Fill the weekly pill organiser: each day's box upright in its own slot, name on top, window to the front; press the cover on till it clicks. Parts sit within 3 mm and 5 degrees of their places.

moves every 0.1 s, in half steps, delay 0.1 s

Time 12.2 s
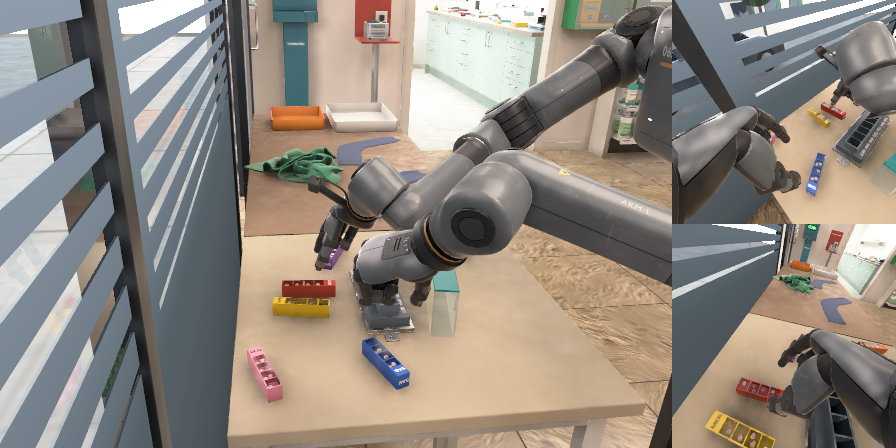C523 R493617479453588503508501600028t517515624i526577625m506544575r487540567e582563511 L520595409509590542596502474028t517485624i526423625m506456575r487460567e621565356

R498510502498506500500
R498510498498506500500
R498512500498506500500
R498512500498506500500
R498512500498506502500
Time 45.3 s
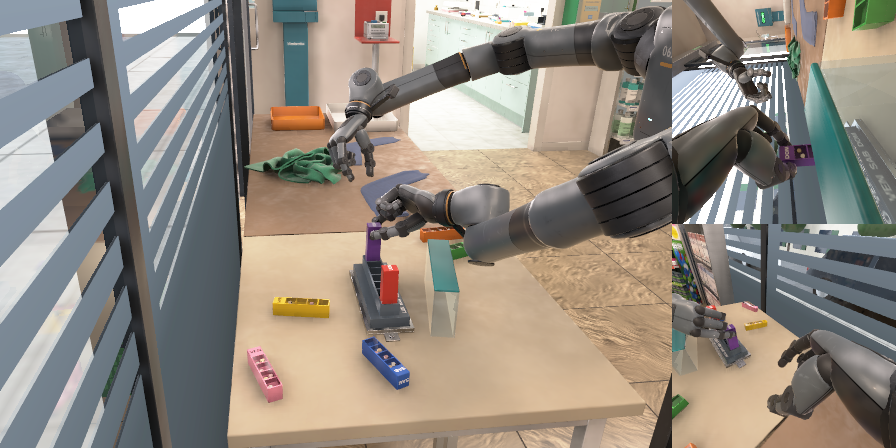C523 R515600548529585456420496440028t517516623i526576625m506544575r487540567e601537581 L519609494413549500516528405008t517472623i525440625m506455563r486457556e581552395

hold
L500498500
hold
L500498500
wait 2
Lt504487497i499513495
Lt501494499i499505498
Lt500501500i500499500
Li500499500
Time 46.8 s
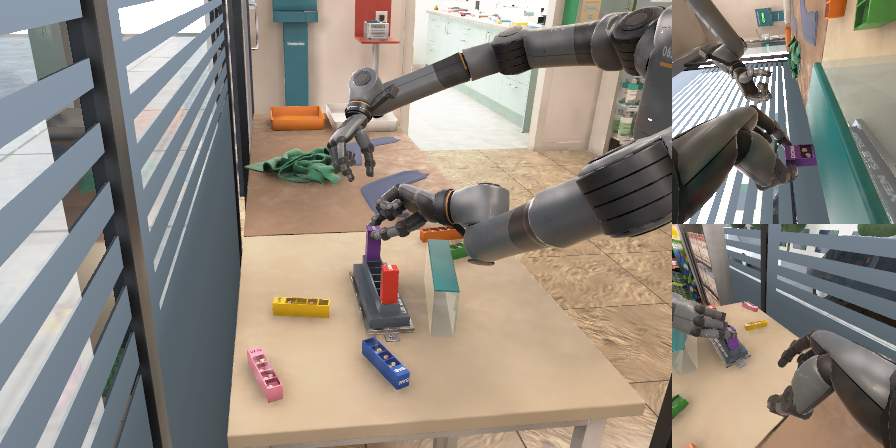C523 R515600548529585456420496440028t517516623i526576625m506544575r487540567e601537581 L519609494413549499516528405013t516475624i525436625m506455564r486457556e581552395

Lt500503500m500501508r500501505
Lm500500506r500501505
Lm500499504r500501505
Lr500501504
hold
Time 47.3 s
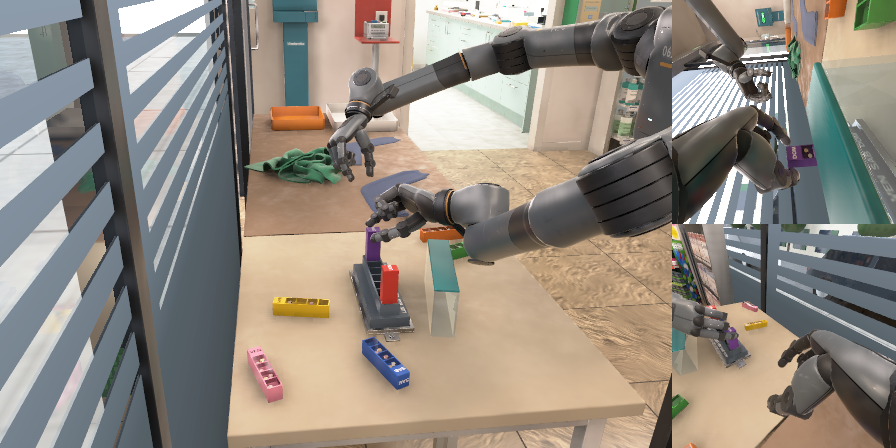C523 R515600548529585456420496440028t517516623i526576625m506544575r487540567e601537581 L519609494413549500516528405022t516481624i526427625m506456573r487459564e581552395

Lm500500501
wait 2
L502492500
L502482500
L502466500
L504456499
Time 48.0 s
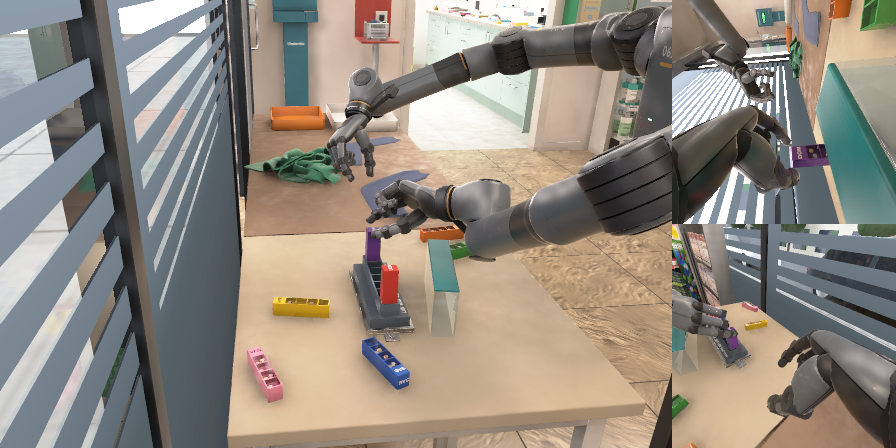C523 R515600548529585456420496440028t517516623i526576625m506544575r487540567e601537581 L519606494413550500516528405022t516481624i526427625m506456575r487459566e581551394

L506448492505496497500
L506448482511490493500e499476478
L503462469516484490500
L503478460522480489500t500503500i500497500
L502488456524476488500t500504500i500496500
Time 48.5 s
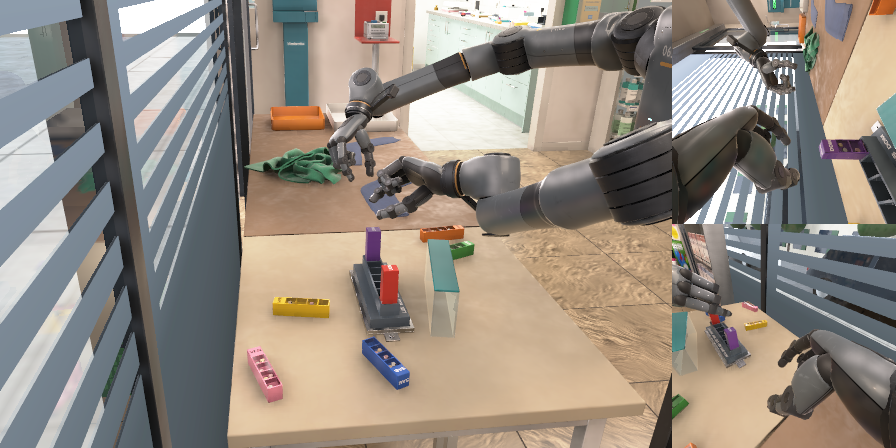C523 R515600548529585456420496440028t517516623i526576625m506544575r487540567e601537581 L521595489416555497526536410022t516481624i526427625m506456575r487459566e581546389

L501490459524476486500
L501492459524478486500e516508472
L503494458524478488500
L502494456524478488500
L502496454524478486500
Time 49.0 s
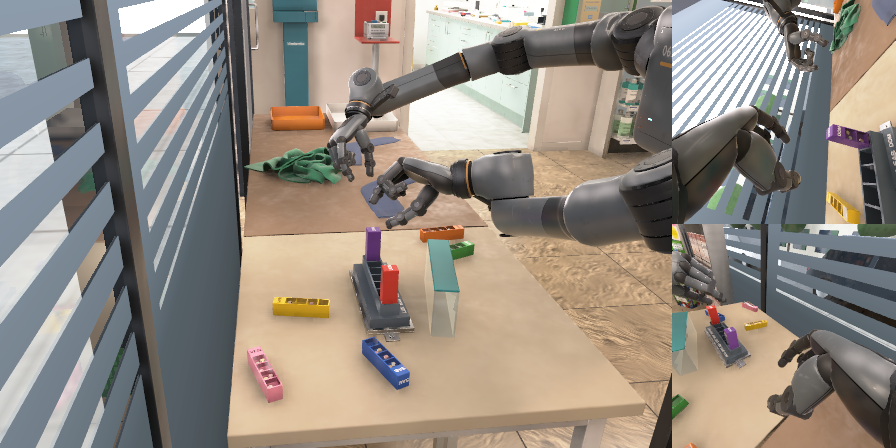C523 R515600548529585456420496440028t517516623i526576625m506544575r487540567e601537581 L522593477425566494549550428028t516484624i526424625m506456575r487459566e586549380

L502496454524476486500
L502496454524476486500e519506475
L500496457524478486500
L500498457524478486500
L500498457524478486500
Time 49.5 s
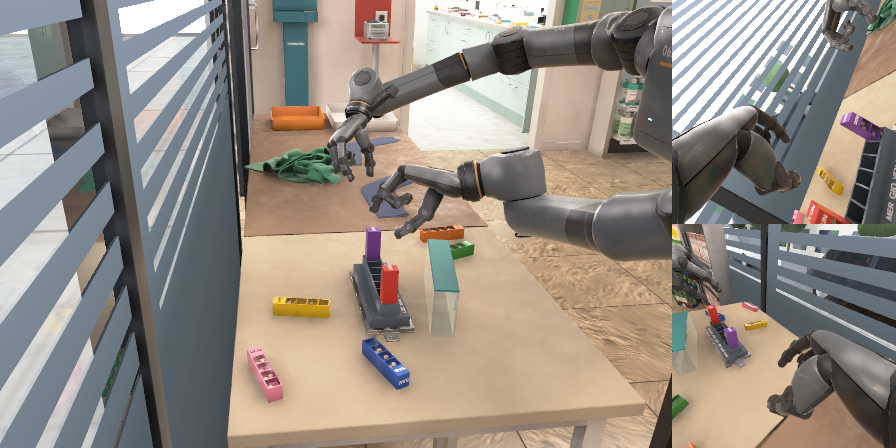C523 R515600548529585456420496440028t517516623i526576625m506544575r487540567e601537581 L523593465435576496569556453028t516484624i526424625m506456575r487459566e592552373

L498500457524478486500
L498500457524478486500e520502479
L499498459524478488500
L499496459524476488500
L501498459524476486500
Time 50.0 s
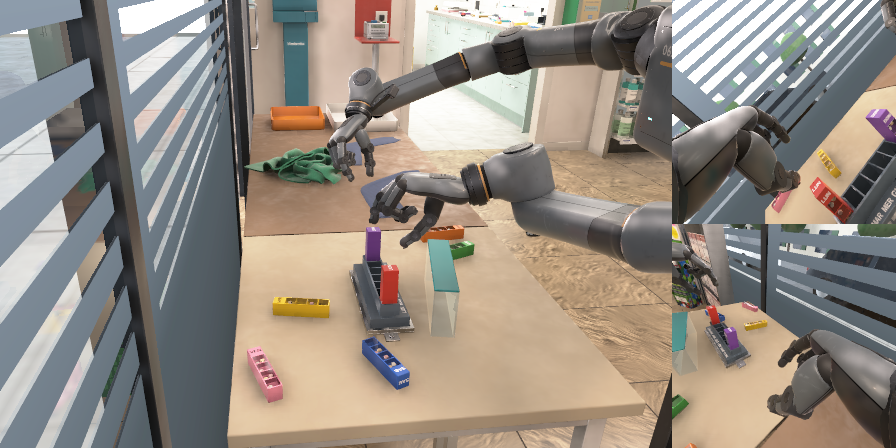C523 R515600548529585456420496440028t517516623i526576625m506544575r487540567e601537581 L524593455445584502582554482028t516484624i526424625m506456575r487459566e598554366

L499500459522478487500e518498480
L499504459524478486500
L499508459524478486500
L499510461524478486500
L499512461524478486500
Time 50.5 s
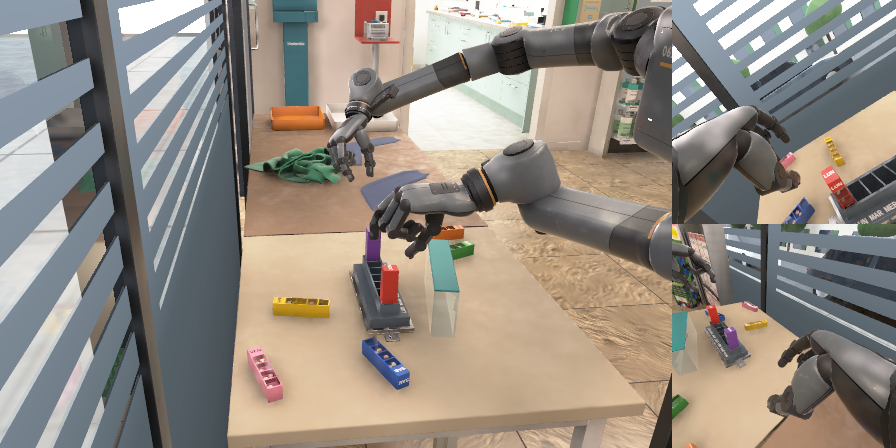C523 R515600548529585456420496440028t517516623i526576625m506544575r487540567e601537581 L524594444455589511589544511028t516484624i526424625m506456575r487459566e604554361

L499512461524478486500
L499514459524478486500e519496485
L499516459524478486500
L499518459524478486500
L501522459524478486500
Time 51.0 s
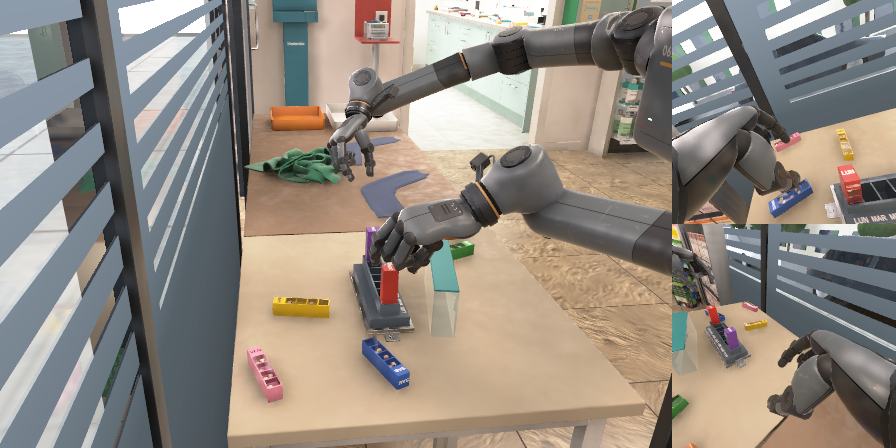C523 R515600548529585456420496440028t517516623i526576625m506544575r487540567e601537581 L525598435463590524589526538028t516484624i526424625m506456575r487459566e610554356

L500524457524476486500
L501526459524478486500
L502532456524478486500e524496486
L503540452522478487500
L504556456518482490500
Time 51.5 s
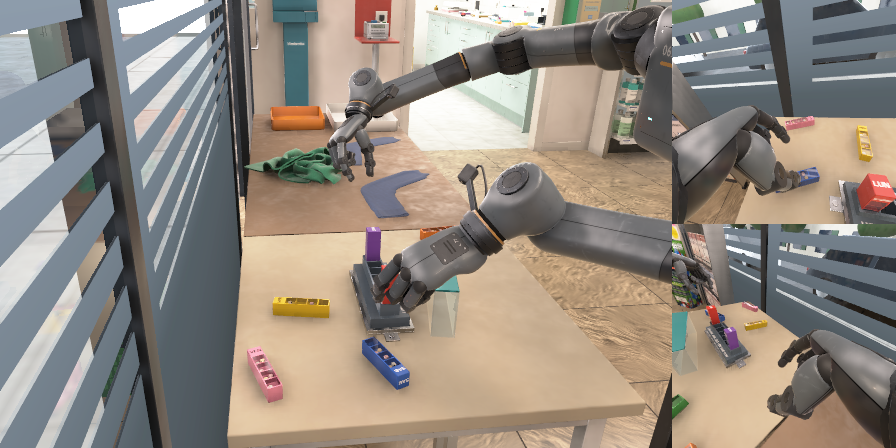C523 R515600548529585456420496440028t517516623i526576625m506544575r487540567e601537581 L525607423469587538579502561028t516484624i526424625m506456575r487459566e618555352

L504568464515486493500
L504566472511490493500
L502552481507494496500
L500534490503496497500
L501520494e498502500
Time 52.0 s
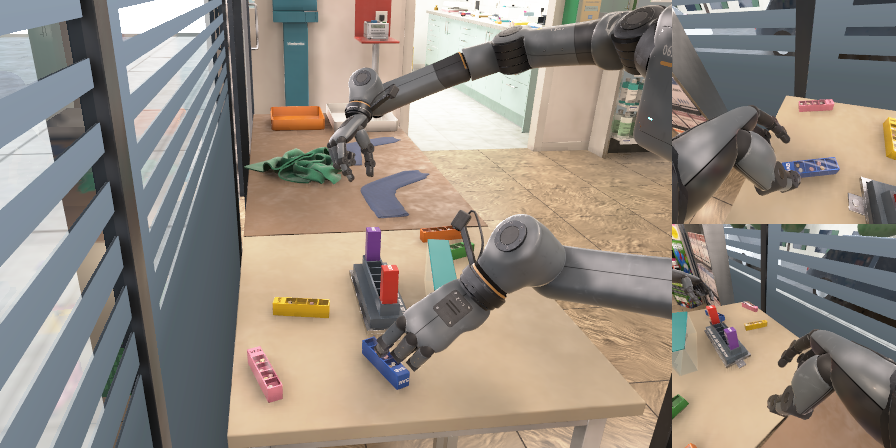C523 R515600548529585456420496440028t517516623i526576625m506544575r487540567e601537581 L526621417470585543573492567028t516484624i526424625m506456575r487459566e623559352

L499508496
hold
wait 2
L502502500
L502504502
L502508502
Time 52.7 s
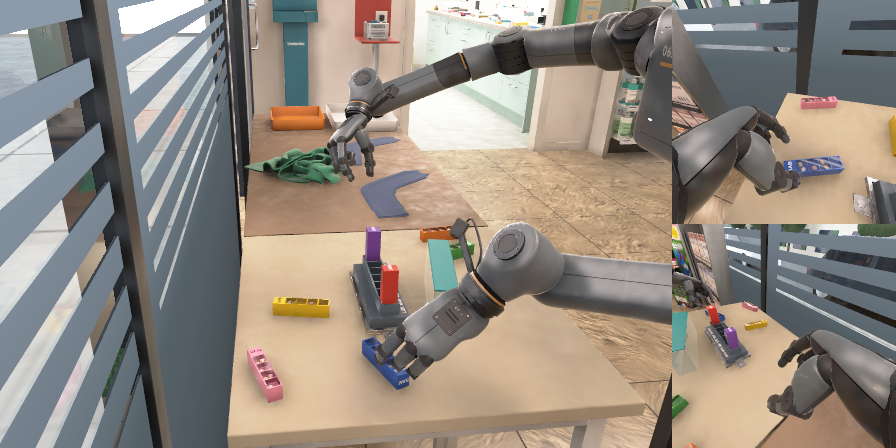C523 R515600548529585456420496440028t517516623i526576625m506544575r487540567e601537581 L526622416470585543573492568028t516484624i526424625m506456575r487459566e623560352

L500510500502498500500
L500512500
L502512500
L502512500
L500510500
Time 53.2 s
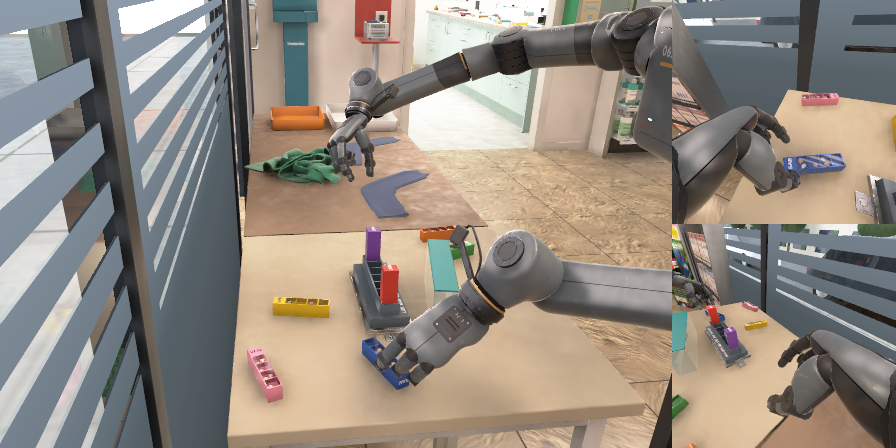C523 R515600548529585456420496440028t517516623i526576625m506544575r487540567e601537581 L526625416470585543572491568028t516484624i526424625m506456575r487459566e623561353

L500510500
L500512500
L500512500
L500510500
L500510500
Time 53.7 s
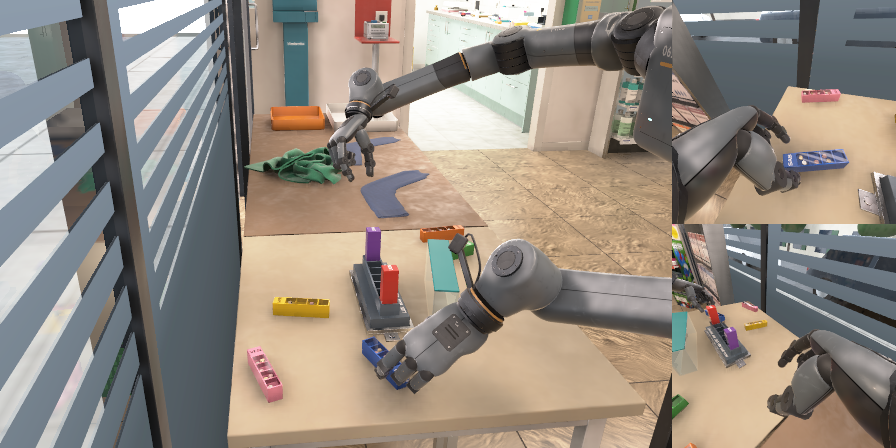C523 R515600548529585456420496440028t517516623i526576625m506544575r487540567e601537581 L526628416470585543573491568028t516484624i526424625m506456575r487459566e623563354

L500512500
L500512500
L500512500500500502500
L500512500
L500510500
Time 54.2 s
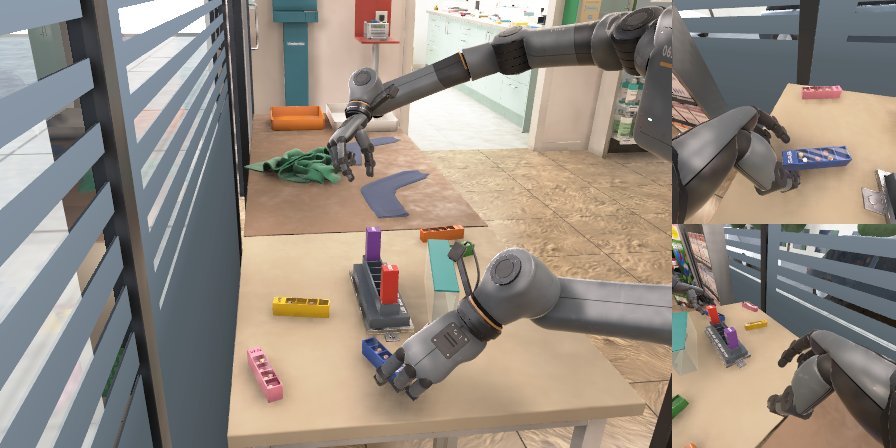C523 R515600548529585456420496440028t517516623i526576625m506544575r487540567e601537581 L526632416469585543573491568028t516484624i526424625m506456575r487459566e624565355

L500508500
L500508500
hold
hold
L500500500t500498500
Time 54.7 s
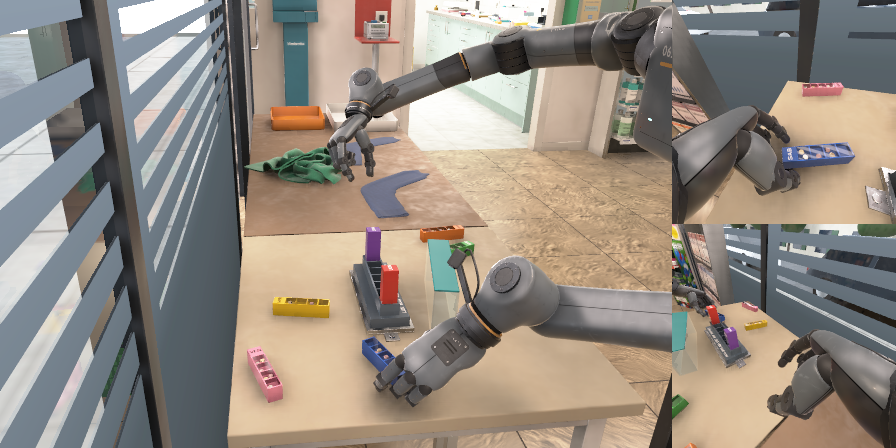C523 R515600548529585456420496440028t517516623i526576625m506544575r487540567e601537581 L526634416469585543573492568028t516484624i526424625m506456575r487459566e624566356

Lt500494500i499505500
hold
Lt500495500i499505500
Lt500496500i499505500
Lt500496500i499505500
Lt500496500i499505500
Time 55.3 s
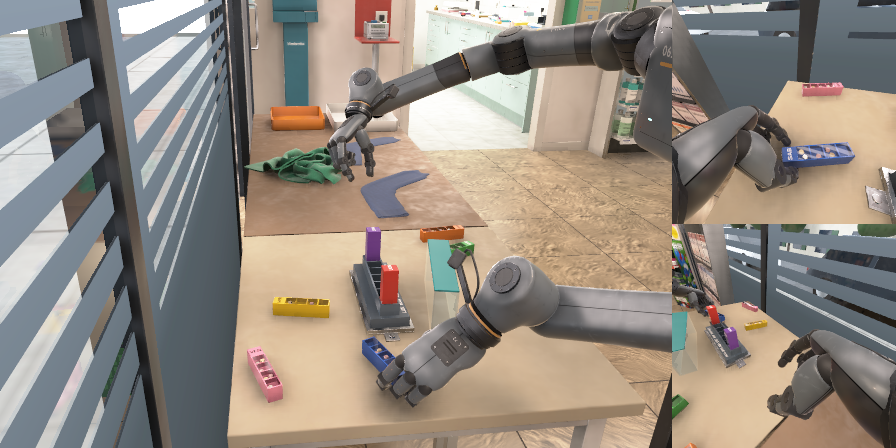C523 R515600548529585456420496440028t517516623i526576625m506544575r487540567e601537581 L526634416469585543573492568017t516477624i526430625m506456575r487459566e624566356

Lt500496500i499505500
Lt500496500i499505500
Lt500496500i499505500
Lt500496500i499506500
Lt501499500i500502500
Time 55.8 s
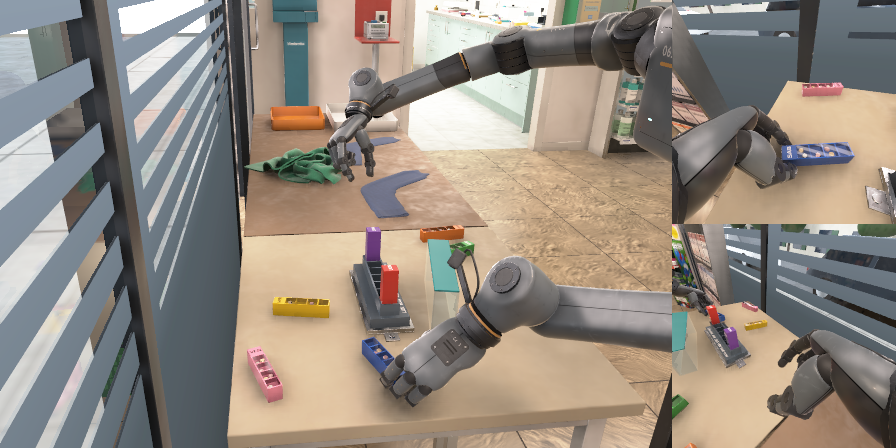C523 R515600548529585456420496440028t517516623i526576625m506544575r487540567e601537581 L526634416469585543573492568009t516472624i525438626m506456575r487459566e624566356

Lt501493498i499507497m500500499r500500499
Lt501487496i499512495m500500497r500500497
Lt502484495i499515494
Lm500500497r500500497
Lt503485496i499515495m500500497r500500497
Lm500500497
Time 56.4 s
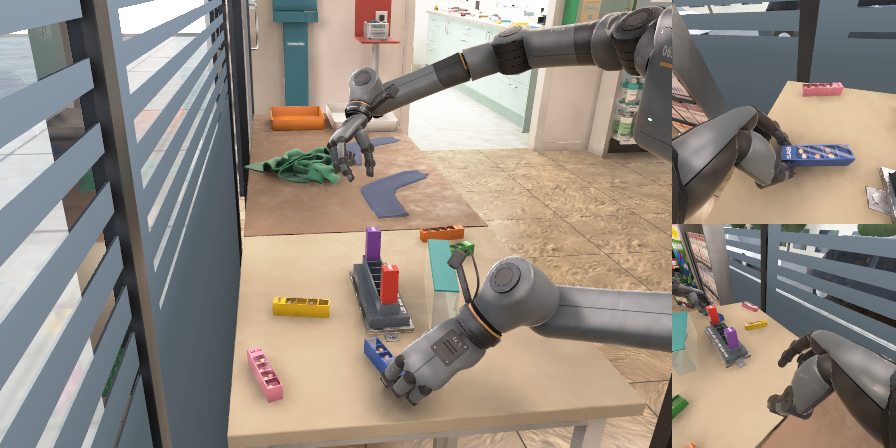C523 R515600548529585456420496440028t517516623i526576625m506544575r487540567e601537581 L526634416469585543573492568006t515471623i525439625m506456572r487459563e624566356

Lm500500497r500500497
hold
L500496500i499515494m500500497r500499497
L500488500
L502474498e495480489
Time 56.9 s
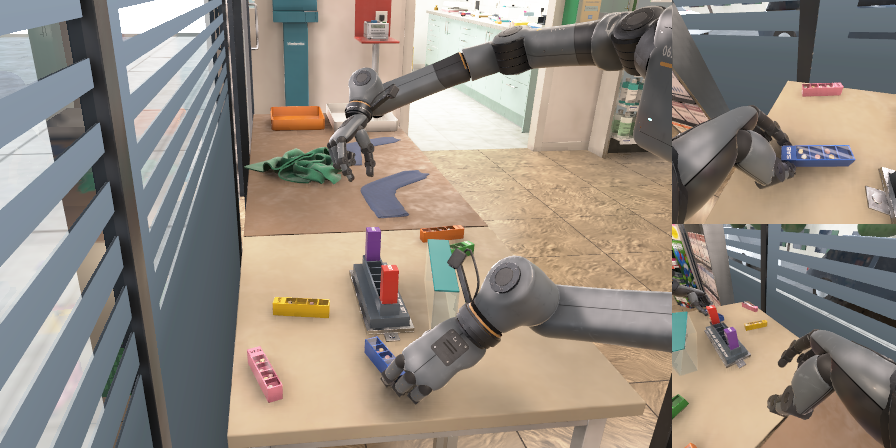C523 R515600548529585456420496440028t517516623i526576625m506544575r487540567e601537581 L526633416469585543573491568007t515471623i525439625m506456567r487459559e624566355

L503460493t504485496m500500497r500499498
L502444491
L504426489
L503414493498502500500
L499412506494506501500e490454484
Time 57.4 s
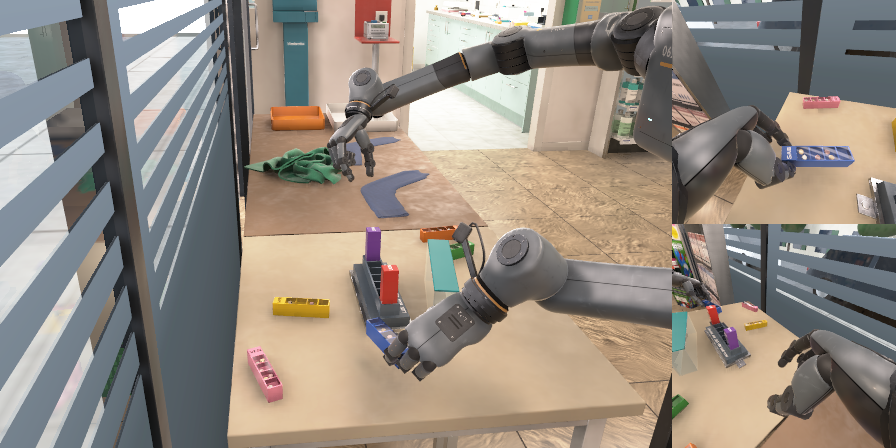C523 R515600548529585456420496440028t517516623i526576625m506544575r487540567e601537581 L526621414469585543572492568007t515471623i525439625m506456564r486458556e624559351

L496416517487512505500
L494420526480520511500
L493432532476524514500
L495442534474524514500e474480504
L495452534473524514500
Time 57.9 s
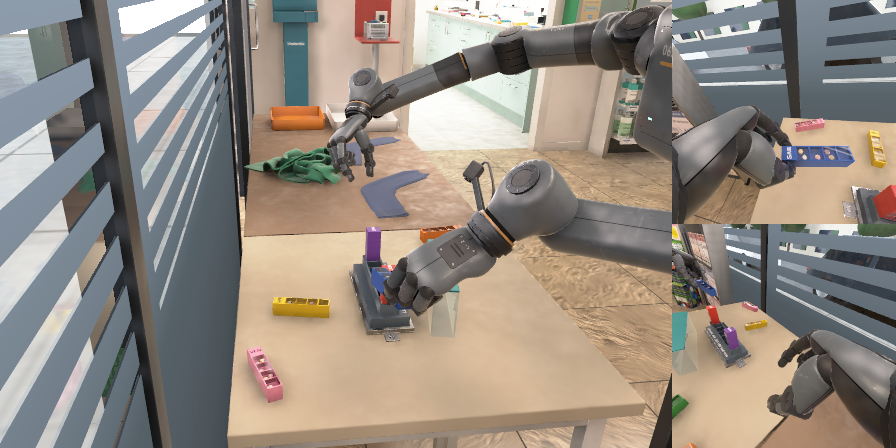C523 R515600548529585456420496440028t517516623i526576625m506544575r487540567e601537581 L526600419468588536581506558007t515471623i525439625m506456564r486458556e621550349

L495460534474524514500
L497466533474524512500
L497466533474526514500
L498470535474526514500
L495474534474524514500
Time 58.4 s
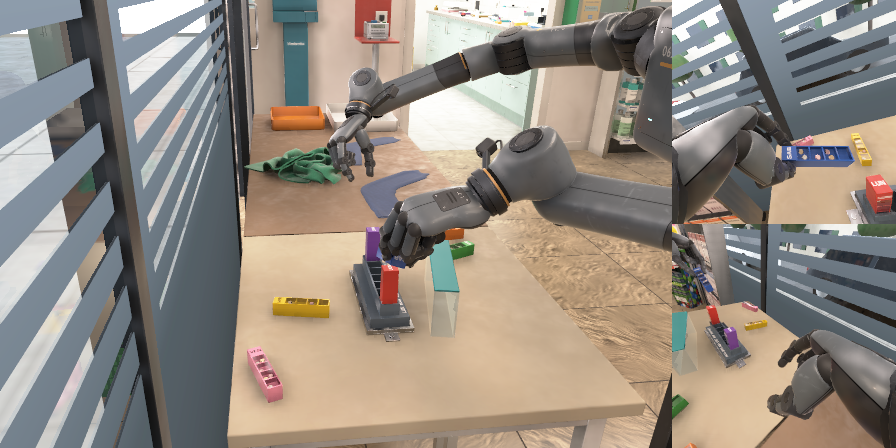C523 R515600548529585456420496440028t517516623i526576625m506544575r487540567e602537581 L524589427463591521590529534007t515471623i525439625m506456564r486458556e614547351

L495478534474524514500
L496482536476524514500
L496488538476526514500e478492511
L496492536474526514500t505484496m500499500
L498494535474524514500
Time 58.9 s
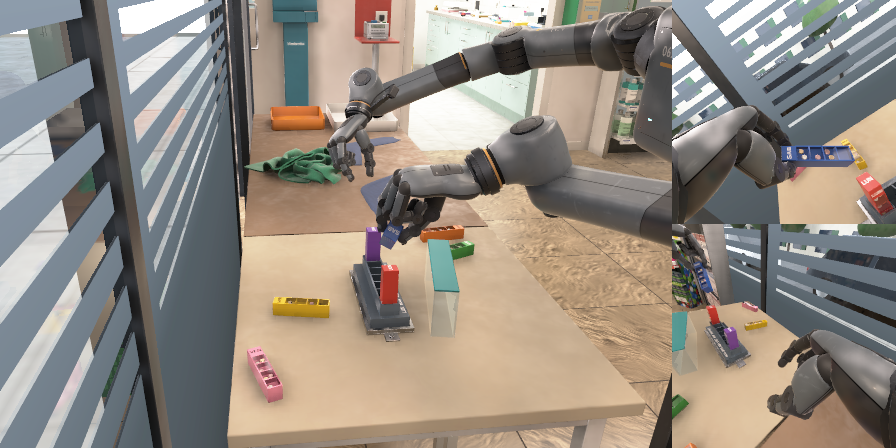C523 R515600548529585456420496440028t517516623i526576625m506544575r487540567e602537581 L522584435455589508589545503007t515471623i525439625m506456564r486458556e609546354

L499498539474524514500
L501502539474524514500
L503502538474524514500
L502502536474524514500
L503502538474526512500
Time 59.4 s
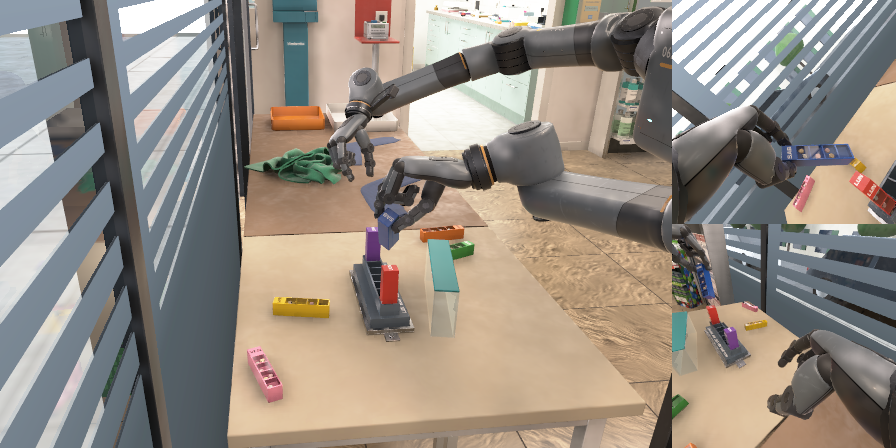C523 R515600548529585456420496440028t517516623i526576625m506544575r487540567e602537581 L521583445444583498580553472007t516471623i525439625m506455564r486458556e603546358

L503504540474526512500e479490515
L505502542476526514500
L505502540476524514500
L504504542474524514500
L502504547474526514500
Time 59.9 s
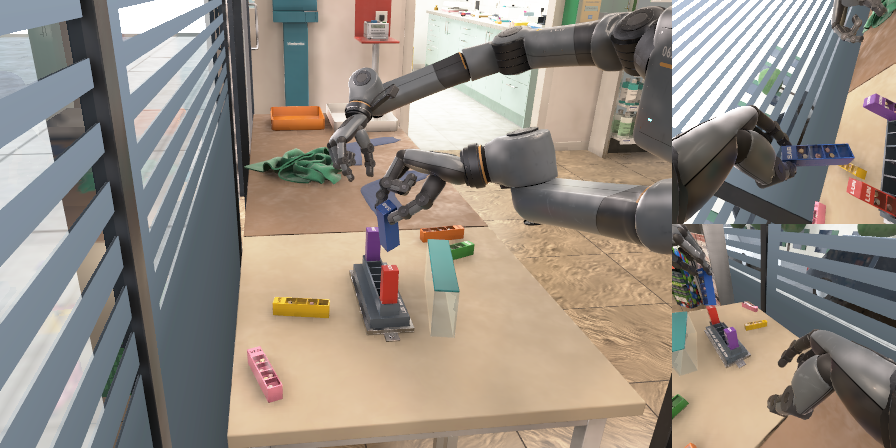C523 R515600548529585456420496440028t517516623i526576625m506544575r487540567e602537581 L521583455433574493563551442007t516471623i525439625m506455564r486458556e598545362

L502504547474524514500
L503506549474524514500e473486527
L503508549474524512500
L501516549474526512500
L501526551474526514500
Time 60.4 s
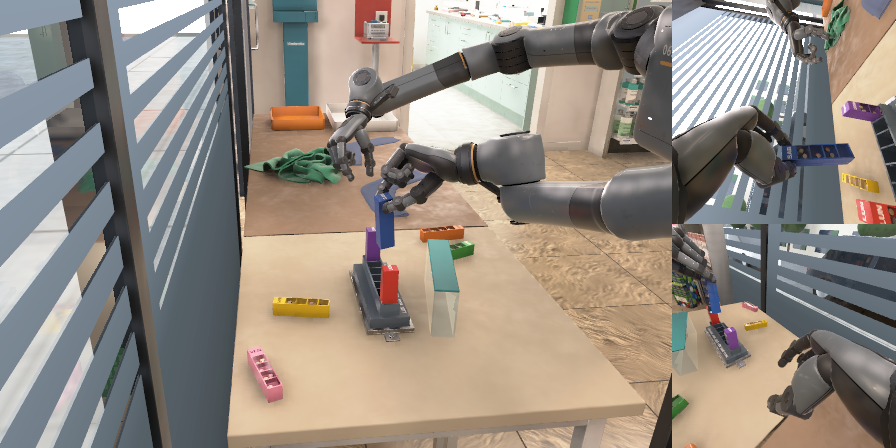C523 R515600548529585456420496440028t517516623i526576625m506544575r487540567e601537581 L521584468422563493541540418007t516471623i525439625m506455564r486458556e591543369

L500536553478522513500
L501548557480520511500
L499550549487514507500e480520546
L498546537
L499534525
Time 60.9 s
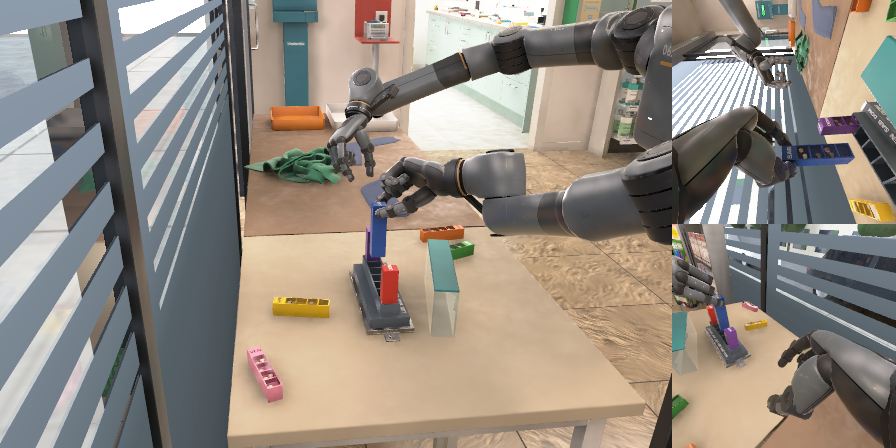C523 R515600548529585456420496440028t517516623i526576625m506544575r487540567e601537581 L520594482415553497520526405007t516471623i525439625m506455564r486458556e585547381

L501524514
L501512506
hold
hold
hold
hold
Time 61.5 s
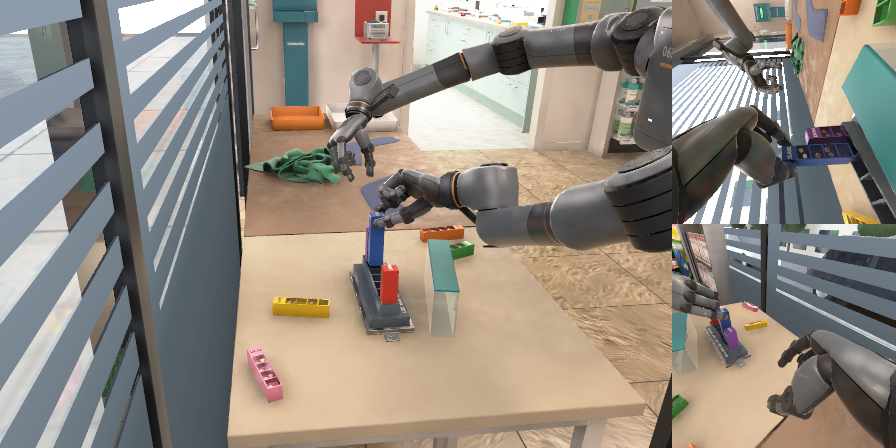C523 R515600548529585456420496440028t517516623i526576625m506544575r487540567e602537581 L520600486415553497520526405007t516471623i525439625m506455564r486458556e584551385

L500500500
L498500502500498500500
L499500504
L499500504502498500500
L501502504
L501502504502498502500
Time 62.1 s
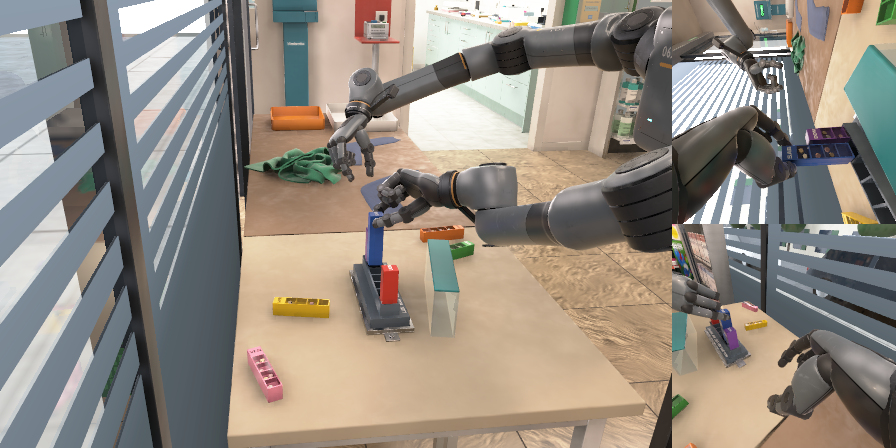C523 R515600548529585456420496440028t517516623i526576625m506544575r487540567e602537581 L519600487415553496521527406007t516471623i525439625m506455564r486458556e584552386

hold
L500500500
hold
hold
L500500500
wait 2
L502500500
L502502500
hold
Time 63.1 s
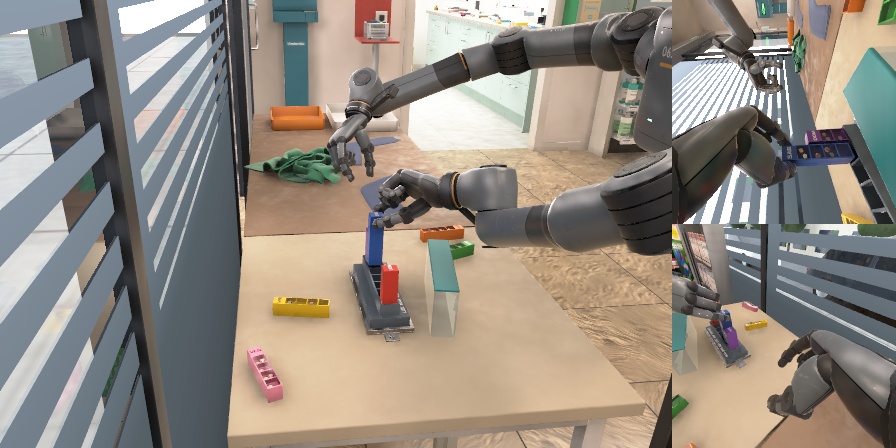C523 R515600548529585456420496440028t517516623i526576625m506544575r487540567e602537581 L520600487415553496521528406007t516471623i525439625m506455564r486458556e584553386

L500502500
L500502500
L500504500
L500504500
L500506500
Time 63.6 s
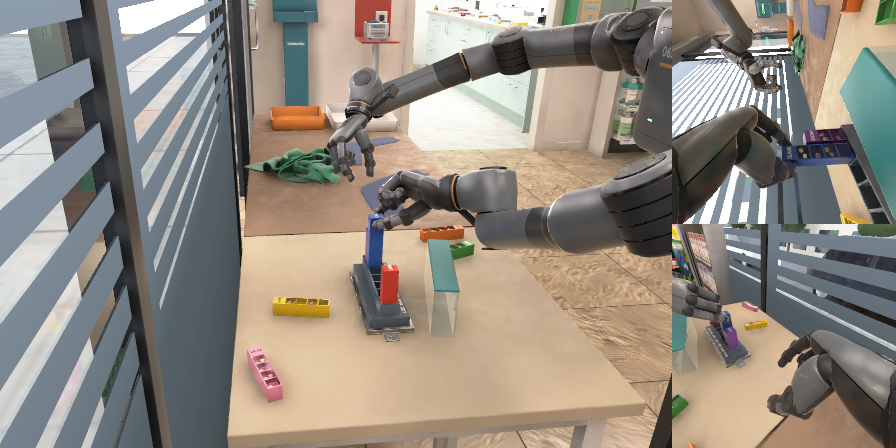C523 R515600548529585456420496440028t517516623i526576625m506544575r487540567e602537581 L519601487415553496521527406007t516471623i525439625m506455564r486458556e584553386

L500506500
L502506500
L502508500
L500510500
L500510500
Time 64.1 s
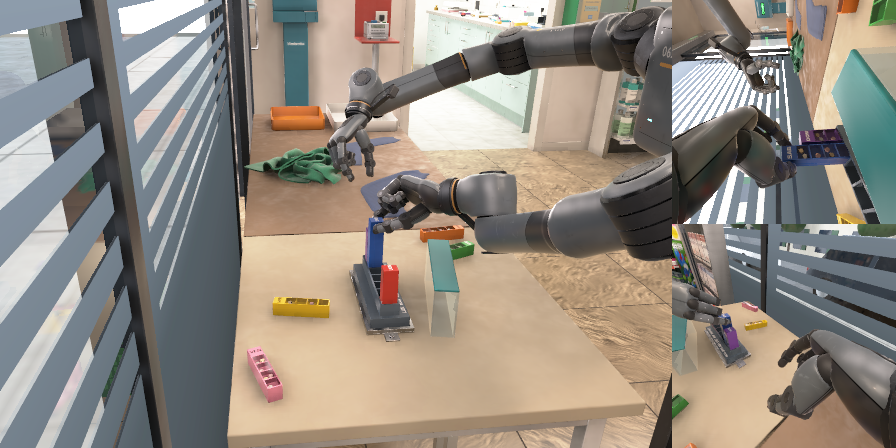C523 R515600548529585456420496440028t517516623i526576625m506544575r487540567e602537581 L520603487415553496521528406007t516471623i525439625m506455564r486458556e585554387

L502510500
L502510500
L500508500
hold
hold
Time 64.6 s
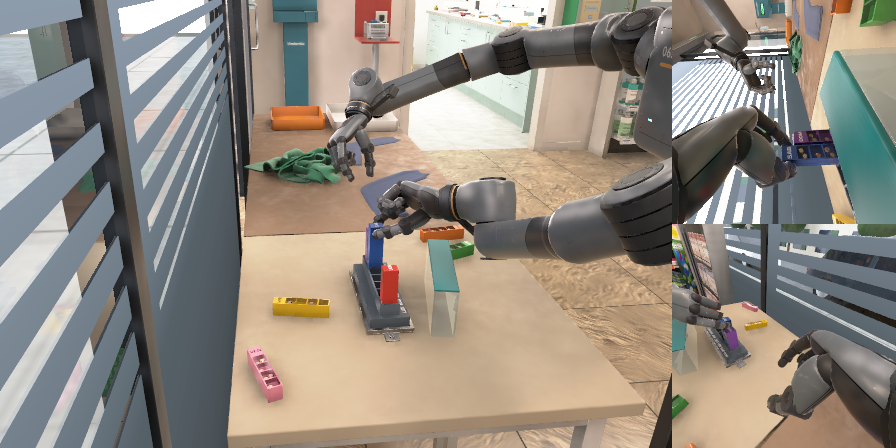C523 R515600548529585456420496440028t517516623i526576625m506544575r487540567e602537581 L520606487415553496521528406007t516471623i525439625m506455564r486458556e585556387

Lt503485495i499514495
Lt501493498i499507498
Lt500501500i500499500
hold
Lt500501500i500498500
Lt500502500i500498500
L500500500t500503500i500497500
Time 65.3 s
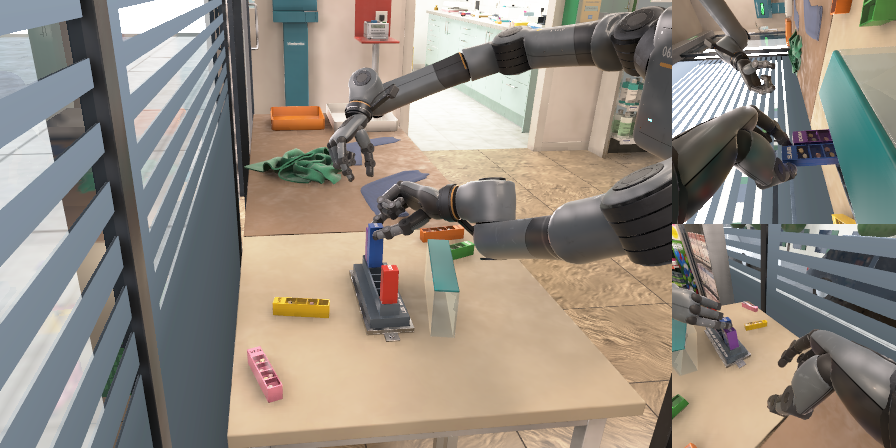C523 R515600548529585456420496440028t517516623i526576625m506544575r487540567e602537581 L520606487415553496521528406010t516473624i525437625m506455564r486458556e585556387

Lt501507500i501492500m500501505r500501504
Lt501505500m500502507r500501505
Lm500502507r500501505
Lm500500506r500501506
Lm500499504r500501505
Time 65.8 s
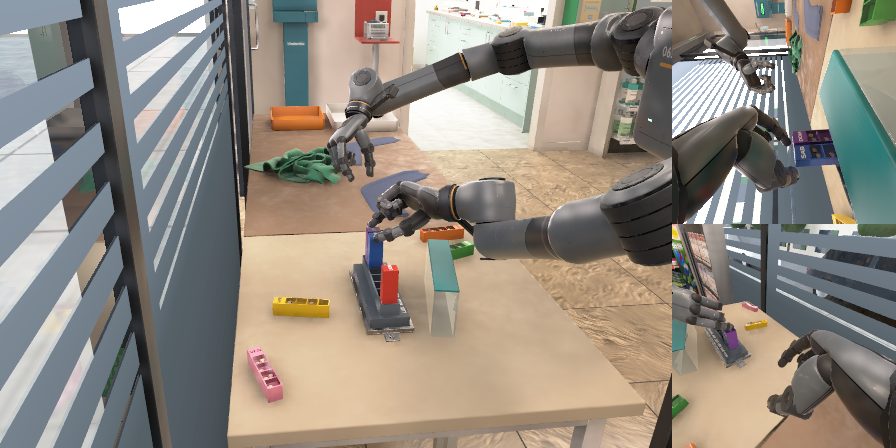C523 R515600548529585456420496440028t517516623i526576625m506544575r487540567e602537581 L519606487415553496521528406019t517479624i526429625m506457570r487459561e585556387

Lm500499503r500501504
Lr500500502
Lm500500501
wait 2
L500494500
L502484500
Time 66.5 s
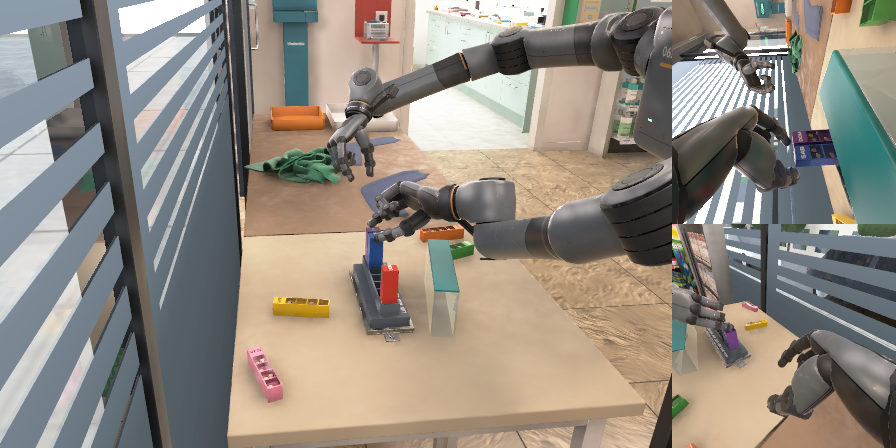C523 R515600548529585456420496440028t517516623i526576625m506544575r487540567e602537581 L520606487415553496521527406020t517479623i526429625m506456575r487460566e585556387

L504470499e493478495
L504458499502498498500
L506450488506494492500
L507454476511492487500
L508468461514488482500
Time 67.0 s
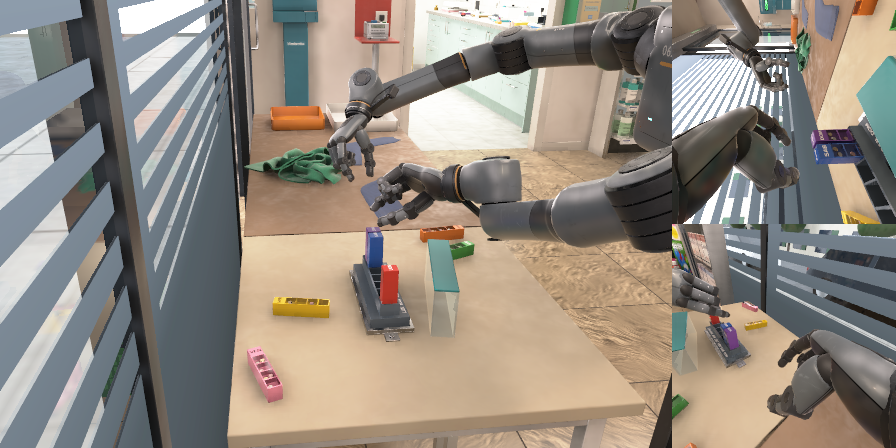C523 R515600548529585456420496440028t517516623i526576625m506544575r487540567e601537581 L521596486417556496525530408020t517479623i526428625m506456575r487460566e584551385

L505482452517484478500t500503500i500497500
L505490450519484475500t500505500i501495500e519484459
L506490447521484475500
L505492450519482475500
L505496450519482475500
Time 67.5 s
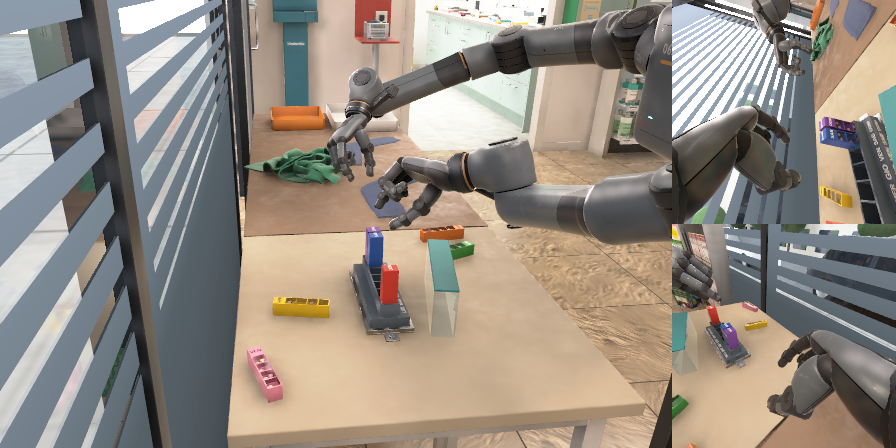C523 R515600548529585456420496440028t517516623i526576625m506544575r487540567e601537581 L523593472432573497545538419027t517483623i526424625m506456575r487460566e589547374

L505496450519484475500
L506498447519484475500
L508498447519482475500e528480461
L508496447519482477500
L508496445519484477500
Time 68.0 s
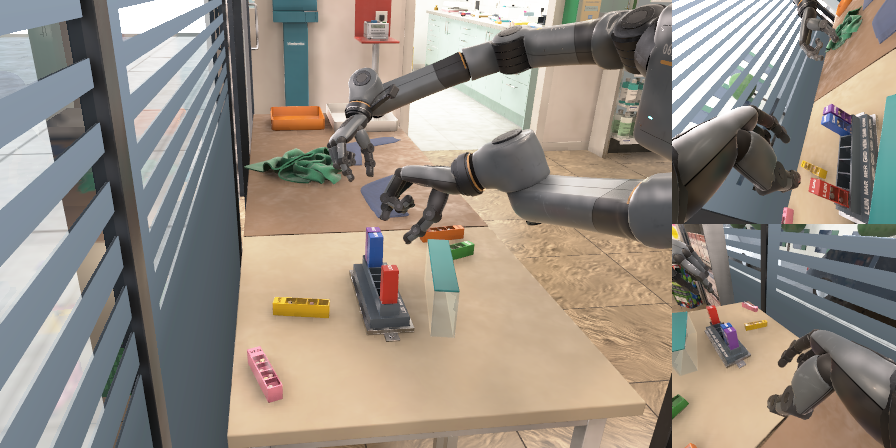C523 R515600548529585456420496440028t517516623i526576625m506544575r487540567e601537581 L526593459451587502565538435027t517484623i526423625m506456575r487460566e597544363

L506498443519484475500
L504500444519484475500
L504500444519484475500
L505500441519484475500e534464470
L506500443519484475500
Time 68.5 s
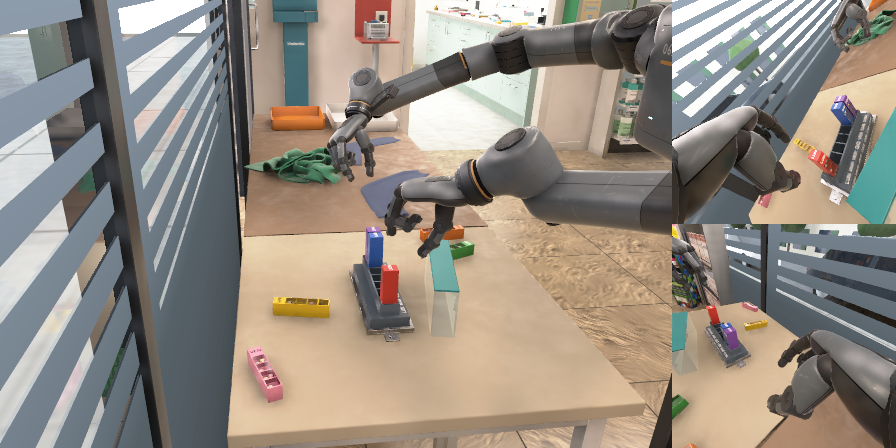C523 R515600548529585456420496440028t517516623i526576625m506544575r487540567e601537581 L529593444471595513582532453027t517484623i526423625m506456575r487460566e606538353

L505502441519482475500
L505504441519482475500
L505504441519484475500
L505504439519484475500
L504504437519484475500
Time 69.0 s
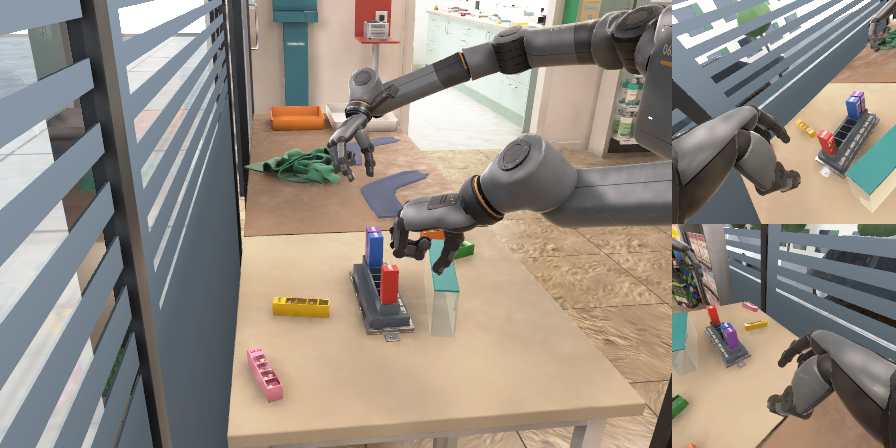C523 R515600548529585456420496440028t517516623i526576625m506544575r487540567e601537581 L532594429490595528594518471027t517484623i526423625m506456575r487460566e616528347

L505504439519484477500
L504506448516486480500
L505506458513488485500
L504504472508492488500
L503502485505496493500
